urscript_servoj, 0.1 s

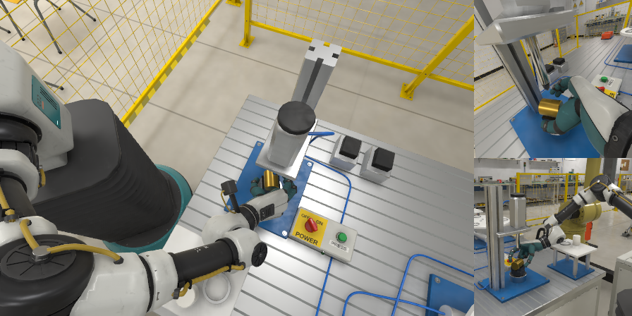R joints -37 126 91 -104 -24 -84, 560 -327 103, 36 69 -63, 92 -36 13, 62, tips 15 8 124, 23 84 125, 6 87 125, -10 42 59, -22 40 54. Torso joints 271. Camera 399 -504 716, 14 40 -90, 94 -34 0
servoj([-0.6419, 2.2048, 1.5894, -1.8226, -0.4210, -1.4678])
rq_move(89)
set_thumb([0.015, 0.008, 0.124])
set_index([0.023, 0.084, 0.125])
set_middle([0.006, 0.087, 0.125])
set_ring([-0.010, 0.042, 0.059])
set_little([-0.022, 0.040, 0.054])
set_torso([0.271])

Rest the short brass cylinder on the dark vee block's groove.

rq_move(88)
set_thumb([0.016, 0.008, 0.124])
set_index([0.023, 0.086, 0.125])
set_middle([0.006, 0.086, 0.126])
set_ring([-0.010, 0.039, 0.063])
set_little([-0.021, 0.040, 0.059])
